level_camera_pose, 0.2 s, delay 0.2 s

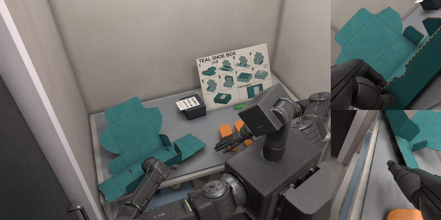R 227 1146 947, 6 100 -1, -99 6 14, 26, tips 47 87 63, 23 122 80, 3 129 86, -15 122 82, -33 103 72. L -150 1095 825, -7 98 16, 40 18 -90, 0, tips 13 -34 104, 18 -43 106, 1 -42 105, -11 -41 101, -22 -40 92. Base. Camera 1203, -6 67 74, 100 9 0
R557787487506600499401506514026t500500500i500500500m500500500r500500500l500500500 L462774456493598516540518410000t500500500i500500500m500500500r500500500l500500500 B500500500

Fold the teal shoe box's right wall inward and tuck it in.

Rl500500499 L462772457494599513541514410000t504466479i497523488m503510494r501502499
